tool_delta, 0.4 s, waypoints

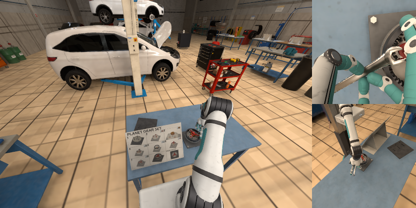R 428 809 605, 9 98 -18, -68 19 70, 10, tips 0 -13 133, 89 -29 145, 7 11 133, -8 11 133, -89 -29 145. Base. Camera 883, 0 63 78, 100 0 0

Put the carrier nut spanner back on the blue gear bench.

R503501499500500498490t500509492i500500500m502495499r500496498l499499499 B500500500
